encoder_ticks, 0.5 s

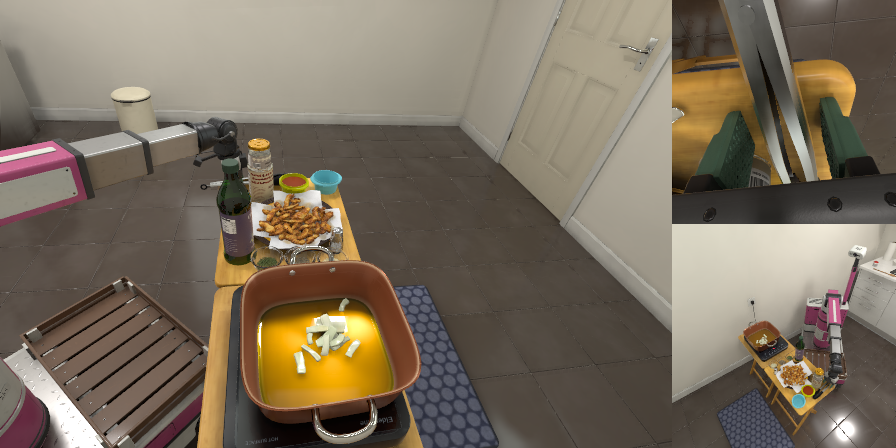R joints 0 85 122 122 -6 -78 40, 746 -26 15, 13 -11 -98, 64 77 0, 54. Camera 90 -828 654, 67 42 -61, 58 -81 8
2053,3019,122,122,1975,1165,2503,54

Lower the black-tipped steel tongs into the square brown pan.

2053,3017,122,122,1975,1168,2503,0
